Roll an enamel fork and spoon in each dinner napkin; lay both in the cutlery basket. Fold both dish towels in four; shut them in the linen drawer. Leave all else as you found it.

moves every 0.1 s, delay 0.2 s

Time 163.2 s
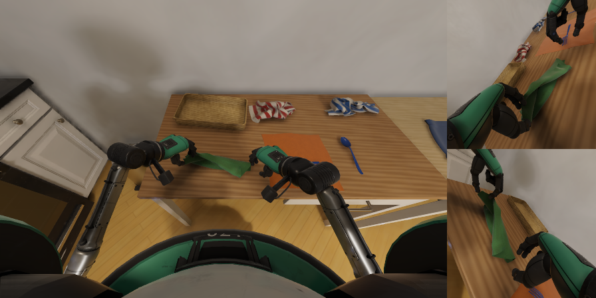C555 R534617314493599515454483587029t515525624i523569625m507569625r490540566l478539559e583600214 L469618324506599514441515421029t515475625i524431625m506431625r490460566l478461560e426603224 E500552

hold
hold
hold
hold
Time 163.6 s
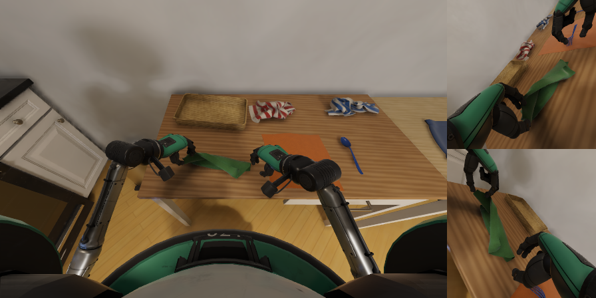C555 R534617314492599514457484589029t515525624i523569625m507569625r490540566l478539559e582600214 L469617324507599513444515418029t515475625i524431625m506431625r490460566l478461560e427603225 E500552

hold
hold
hold
hold
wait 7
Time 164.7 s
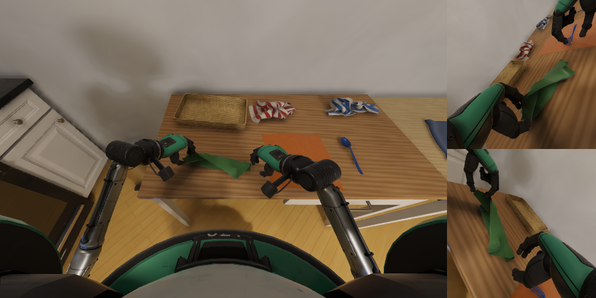C555 R534617314492599514457484589029t515525624i523569625m507569625r490540566l478539559e582600214 L469617324507599513444515418029t515475625i524431625m506431625r490460566l478461560e427603225 E500552

hold
hold
hold
hold
